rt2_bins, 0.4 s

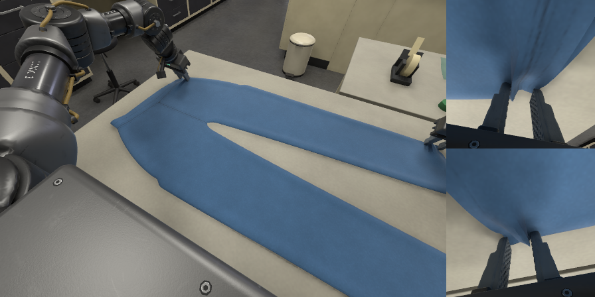R 775 -322 17, 43 -1 -90, 1 100 0, 25. L 681 551 18, 43 0 -90, 1 100 1, 25. Base. Head 30 52. Camera 113 37 495, 54 31 -79, 50 -87 0

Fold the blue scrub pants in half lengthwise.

0 128 132 128 127 127 128 221 128 125 128 128 128 128 221 128 128 128 128 128
